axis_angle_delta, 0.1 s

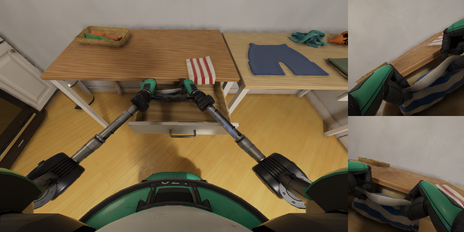R 609 -27 801, 43 51 -74, 86 0 51, 0, tips 16 34 124, 17 49 125, 6 45 63, -10 43 56, -22 42 51. L 610 103 797, 50 -13 -85, -86 -1 -51, 2, tips 15 -29 125, 18 -48 125, 6 -45 64, -10 -43 56, -22 -42 51. Base. Head 0 52. Camera 121 0 1295, 53 0 -85, 0 -100 0

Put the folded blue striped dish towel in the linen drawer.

right position: -1.1 0.0 -1.1; rotation: -0.20 0.95 -0.22 2.1; thumb: 0.1 2.0 -0.7; index: 0.4 -1.7 -0.8; middle: 0.0 0.0 0.0; ring: 0.0 0.0 0.0; little: 0.1 -0.1 0.1
left position: -1.0 0.1 -1.0; rotation: 0.36 0.93 -0.02 1.6; gripper: 0.0; thumb: 0.1 -1.3 -0.3; index: 0.1 0.9 -0.3; middle: 0.0 0.0 0.0; ring: 0.0 0.0 0.0; little: 0.0 0.0 0.0
head: 0.1 -0.1
